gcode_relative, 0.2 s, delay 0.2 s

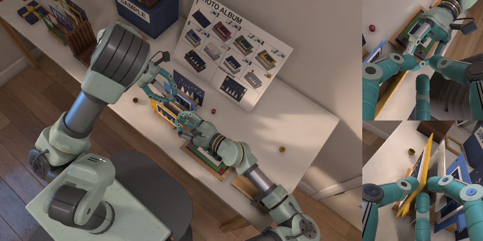R 416 96 907, 0 97 -26, 100 0 0, 13, tips 0 -14 147, 12 7 146, -12 7 146. L 408 139 1035, 17 -72 -67, -38 -67 63, 19, tips 0 18 147, 15 -9 147, -15 -9 147. Base. Camera 84 -161 1802, 33 26 -91, 65 -76 2

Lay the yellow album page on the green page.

T1 G91 G1 X-0.2 Y0.4 Z-0.8 A0.0 B0.0 C0.0 S12.7
T2 G91 G1 X0.0 Y0.0 Z0.0 A0.0 B0.0 C0.0 S19.7
